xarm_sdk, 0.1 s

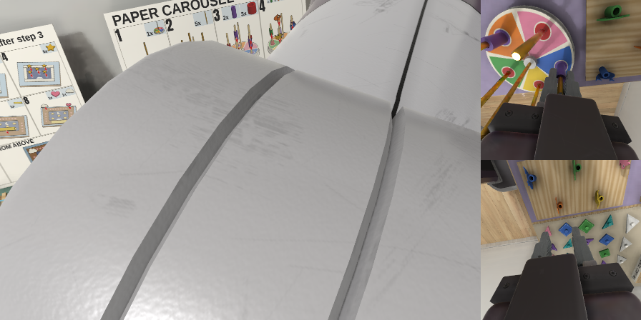R 339 -251 971, 0 0 -100, 100 1 0, 38. L 318 -70 877, 0 0 -100, -33 -94 0, 16. Base. Camera 149 109 1469, 49 -16 -86, -31 -95 0
right.set_servo_cartesian([339.0, -251.5, 971.1, -179.9, -0.1, 90.3])
right.set_gripper_position(343)
left.set_servo_cartesian([318.3, -69.6, 876.5, -179.8, 0.1, -19.1])
left.set_gripper_position(144)
base.move(0.0, 0.0, 0.0)

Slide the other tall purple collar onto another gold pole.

right.set_servo_cartesian([338.8, -251.4, 971.2, -179.9, -0.1, 90.3])
left.set_servo_cartesian([318.3, -69.5, 873.4, -179.9, 0.0, -19.1])
left.set_gripper_position(0)
base.move(0.1, 0.0, 0.0)
